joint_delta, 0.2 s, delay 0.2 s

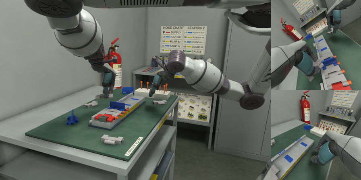R joints 30 23 -42 122 -10 -102 100, 601 -72 116, 34 26 -90, 62 -78 1, 9, tips 22 37 154, 24 79 155, 9 54 92. L joints 100 52 -111 101 96 -32 -18, 673 173 140, 1 0 -100, -51 86 0, 10, tips 21 -36 153, 24 -76 155, 9 -56 79. Torso joints 552. Base. Camera -131 793 424, 68 -69 -25, -71 -71 2

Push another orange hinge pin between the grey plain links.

R574556519463605447346501t500500500i500500500m500500500 L469423550466606437312490t501494499i501505499m500500501 B500500500
